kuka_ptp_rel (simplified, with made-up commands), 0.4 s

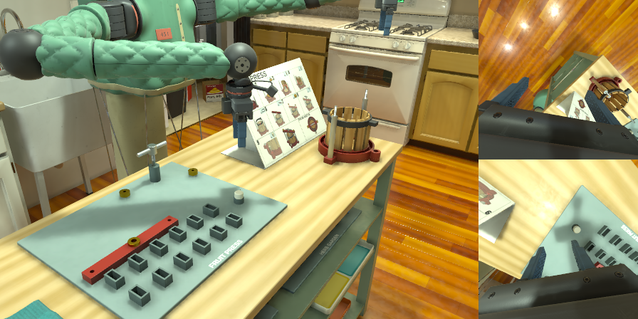R joints 91 57 -93 106 -90 87 -3, 762 -322 174, 0 0 -100, 79 -62 0, 50. L joints 97 61 -81 90 93 -104 60, 810 492 363, 0 0 -100, 51 -86 0, 110. Torso joints 699. Base. Camera 1396 -1097 615, -57 69 -45, 77 63 0

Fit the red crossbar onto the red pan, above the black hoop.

R: PTP_REL {A1 0.08, A2 7.78, A3 -1.56, A4 -2.65, A5 -0.36, A6 -1.51, A7 -22.99}
L: PTP_REL {A1 0.18, A2 -0.13, A3 0.02, A4 -0.20, A5 0.07, A6 -0.21, A7 -0.05}
SET_torso({t1 -3.0})
